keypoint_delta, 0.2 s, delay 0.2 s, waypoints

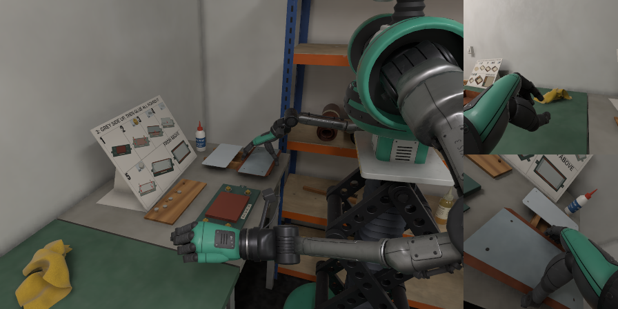R 109 555 1112, -2 100 1, -94 -2 34, 96, tips 16 -22 117, 23 117 117, 4 114 125, -15 117 118, -29 113 96. L -108 448 522, -69 57 45, 72 59 37, 14, tips 15 -27 124, 15 -67 126, 7 -44 74, -10 -40 66, -21 -39 60. Base. Camera 579, 0 43 90, 100 1 0

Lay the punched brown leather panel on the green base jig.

R500490500500499499500500500t499501500i500497502m500496501r500498500l500500499 L500500501504502502497497498t500500500i501500500m500500500r500500499l500500500 B500500500
